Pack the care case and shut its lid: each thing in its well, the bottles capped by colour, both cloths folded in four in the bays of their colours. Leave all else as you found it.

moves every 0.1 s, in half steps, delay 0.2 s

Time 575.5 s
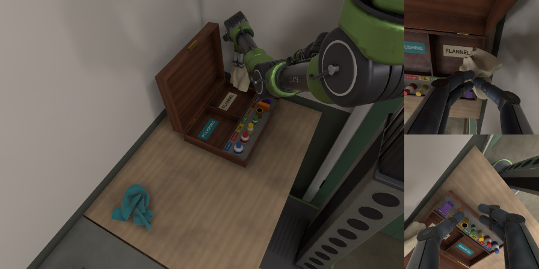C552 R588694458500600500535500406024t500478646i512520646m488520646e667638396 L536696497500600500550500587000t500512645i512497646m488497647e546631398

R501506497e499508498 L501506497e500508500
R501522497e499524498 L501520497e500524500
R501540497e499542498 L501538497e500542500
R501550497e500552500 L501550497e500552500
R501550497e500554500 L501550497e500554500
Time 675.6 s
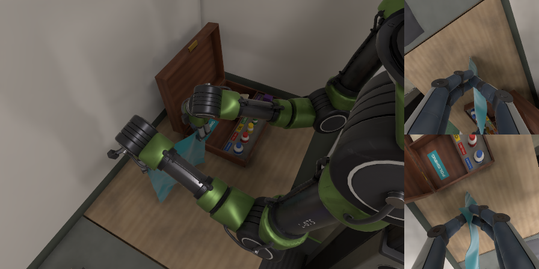C552 R492685393508599507563500423000t500492646i512504648m488505647e583647381 L453679360500600500456500590000t500505647i512495647m488497648e529646299

R524528472 L529528468500492500500
R524526472498500501500 L529530468500492500500
R524526472 L527530469500492500500
R526524471 L529530468500492500500
R526524471498500501500 L529528468500494500500
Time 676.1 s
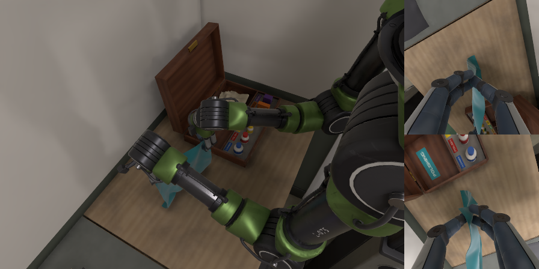C552 R497691387507600506563500423000t500492646i512504648m488505647e588648381 L458686353500600500450499587000t500505647i512495647m488497648e537648293

R527524473 L529528468500494500500
R525526474499500503500 L527528469500494500500
R525526474499500503500 L526530471
R523528475 L526532471500496500500
R523528475498500501500 L524532472
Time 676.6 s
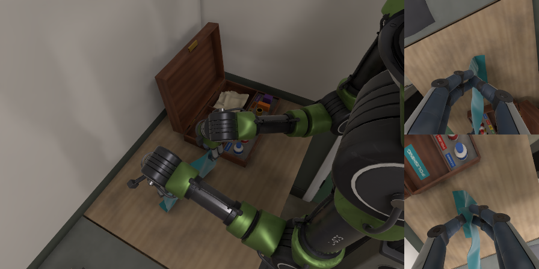C552 R502696381507600506563500422000t500492646i512504648m488505647e593648381 L463691347500600500447499585000t500505647i512495647m488497648e546649288

R523528475 L524530472498496501500
R522528473498500501500 L524530472
R524528472 L526532471500496500500
R524528472498500501500 L528534471500496500500
R525528474 L528532471
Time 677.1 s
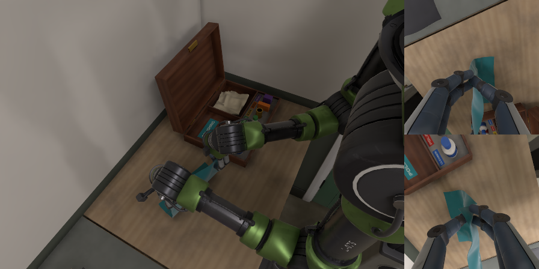C552 R507703375506600505563500422000t500492646i512504648m488505647e598649381 L469699340500600500444500583000t500505647i512495647m488497648e553649284

R523528475497500504500 L527532469500496500500
R521528476 L526530471
R521528476 L526532471500496500500
R523528475498500501500 L524530472
R523528475 L524532472
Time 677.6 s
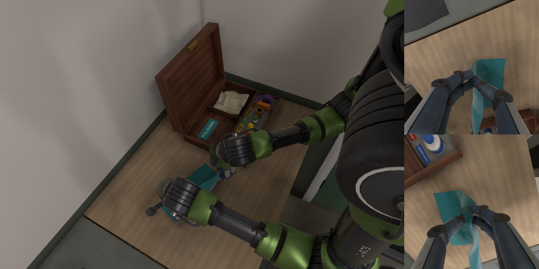C552 R511709370504600504563500423000t500492646i512504648m488505647e601649382 L473706334500600500442500581000t500505647i512495647m488497648e560648280

R525530474498500501500 L524532472500498500500
R524530472 L526534471
R524528472497500504500 L526534471501496502500
R524528472 L528534471
R525530474 L526532471
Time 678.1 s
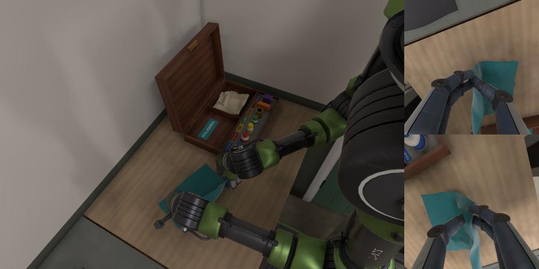C552 R516716364504600503563500422000t500492646i512504648m488505647e603649383 L479714328500600500441500581000t500505647i512495647m488497648e566647278

R523530475498500501500 L526532471
R523530475496500502500 L524532472500498500500
R523528475 L526534471
R523528475497500504500 L524534472
R523530475 L524534472498498501500
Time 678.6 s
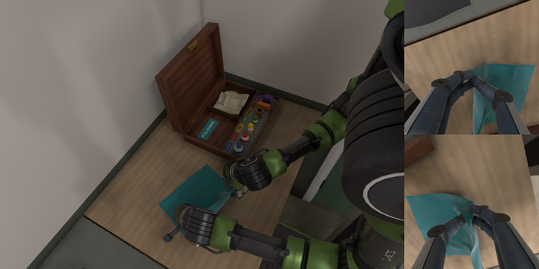C552 R521723358502600501563500422000t500492646i512504648m488505647e604649383 L484721322500600501439499579000t500505647i512495647m488497648e572645277

R523528475 L524532472
R522526478498500501500 L523528475
R518522482 L521524479500498500500
R515518486498500501500 L514520484
R511512490 L512514487
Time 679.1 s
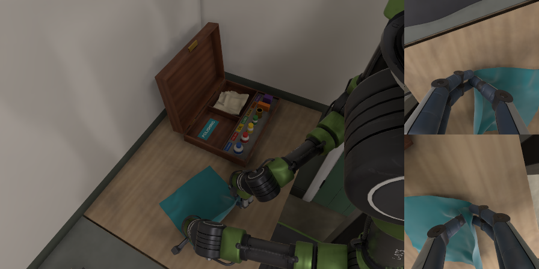C552 R525729352500600500563500422000t500492646i512504648m488505647e605649384 L489728316499600500438500579000t500505647i512495647m488497648e577644277

R506506495 L507508492
hold
hold
R502500499
hold
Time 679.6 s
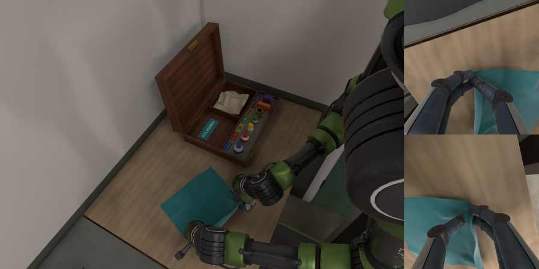C552 R527731351500600500563500422000t500492646i512504648m488505647e605649384 L491731314500600500438500578000t500505647i512495647m488497648e579643278

hold
hold
hold
hold
hold
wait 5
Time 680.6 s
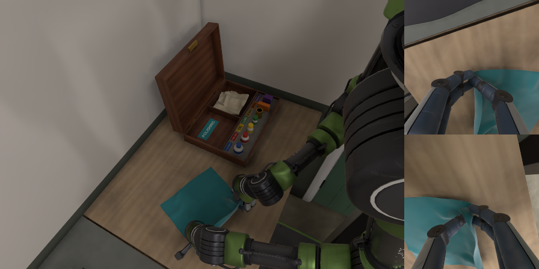C552 R527731351500600500563500422000t500492646i512504648m488505647e605649384 L491731314500600500438500578000t500505647i512495647m488497648e579643278

hold
hold
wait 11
R499496503 L499496503
R497492504 L496490506
R496488509 L494482510500502500500
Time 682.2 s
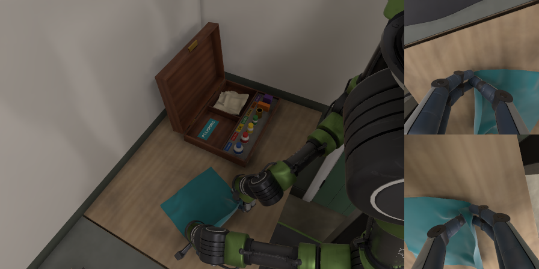C552 R527731351500600500563500422000t500492646i512504648m488505647e605649384 L491731314500600500438500578000t500505647i512495647m488497648e579643278

R493484513 L491478513
R490478516 L488472517500504500500
R488476517 L486470521
R487476520 L482470522500504500500
R486480521497500499500 L480472523499504498500
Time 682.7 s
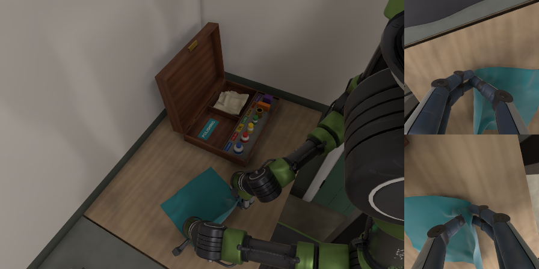C552 R525729353500600500563500422000t500492646i512504648m488505647e606649384 L489727316500600500439500579000t500505647i512495647m488497648e577644277

R482482522494500496500 L478474527496504497500
R482484522493500495500 L478478527496504497500
R480486523493500495500 L477478530496504497500
R481486525493500495500 L477478530496504497500
R481488525493500495500 L476482532496504497500
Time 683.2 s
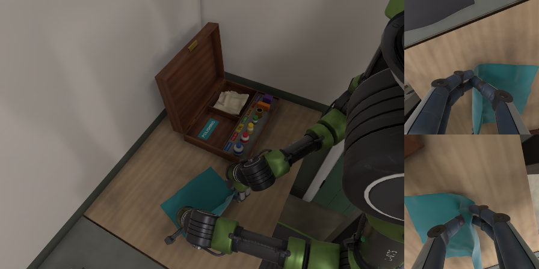C552 R522724357502600497563496423000t500492646i512504648m488505647e606649384 L484722321501600498441502581000t500505647i512495647m488497648e572645277

R481490525492500493500 L476486532496502497500
R480494528492500493500 L474490533496502496500
R480496528492500493500 L476492532496502496500
R479496529492500493500 L472492534496504496500
R479494529489500492500 L473492536494504496500
